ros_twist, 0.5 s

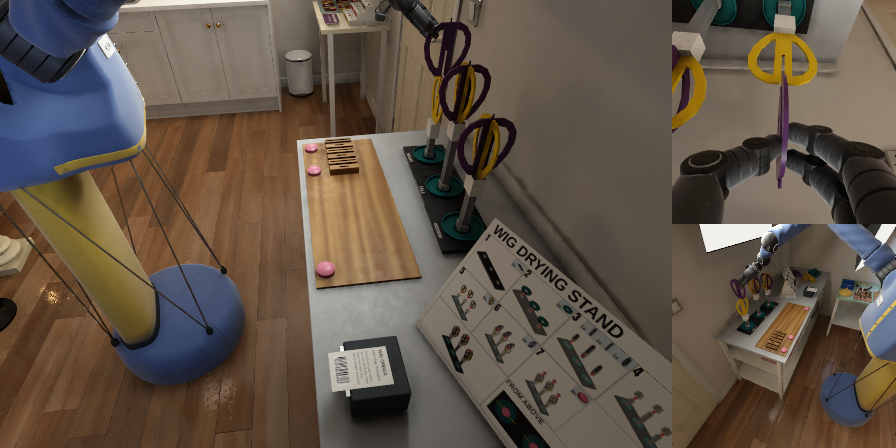R 1002 -199 1236, 70 -17 -69, 27 96 3, 0, tips 0 -11 176, 15 10 177, -15 10 178. Base. Camera 335 -1175 1556, 25 69 -68, 93 -37 -2

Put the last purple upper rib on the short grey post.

twist: {linear: {x: -0.002, y: -0.001, z: -0.089}, angular: {x: 0.00, y: 0.00, z: 0.00}}
gripper: {position: 0.000}
thumb: {thumb_x: 0.000, thumb_y: 0.000, thumb_z: 0.000}
index: {index_x: 0.000, index_y: 0.000, index_z: 0.000}
middle: {middle_x: 0.000, middle_y: 0.000, middle_z: 0.000}
cmd_vel: {linear: {x: 0.000, y: 0.000}, angular: {z: 0.000}}
